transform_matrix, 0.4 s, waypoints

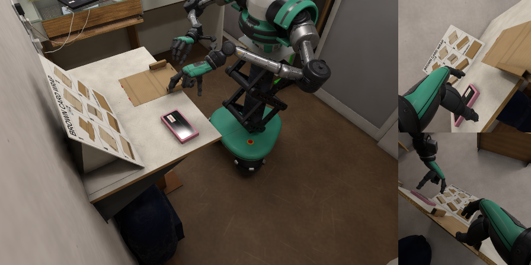R 516 -8 1002, 68 45 -58, 52 26 81, 43, tips 15 18 125, 23 76 125, 6 75 125, -10 40 67, -21 39 60. L 611 233 1035, 42 13 -90, -87 33 -36, 96, tips 15 12 123, 24 -104 125, 7 -106 125, -10 -40 66, -21 -39 59. Base. Camera 953 918 1694, -33 -56 -77, -86 51 -1
right matrix: -0.520 0.522 0.677 0.516 0.853 0.264 0.451 -0.008 0.057 0.811 -0.582 1.002; gripper: 0.043; thumb: 0.015 0.018 0.125; index: 0.023 0.076 0.125; middle: 0.006 0.075 0.125; ring: -0.010 0.040 0.067; little: -0.021 0.039 0.060
left matrix: -0.249 -0.873 0.420 0.611 -0.936 0.328 0.126 0.233 -0.248 -0.362 -0.899 1.035; gripper: 0.096; thumb: 0.015 0.012 0.123; index: 0.024 -0.104 0.125; middle: 0.007 -0.106 0.125; ring: -0.010 -0.040 0.066; little: -0.021 -0.039 0.059
base: 0.000 0.000 0.000

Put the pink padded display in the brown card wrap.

right matrix: -0.452 0.233 0.861 0.497 0.892 0.099 0.441 -0.019 0.017 0.967 -0.252 0.982
left matrix: -0.069 -0.985 0.156 0.655 -0.995 0.058 -0.076 0.290 0.066 -0.160 -0.985 1.031; index: 0.024 -0.106 0.125
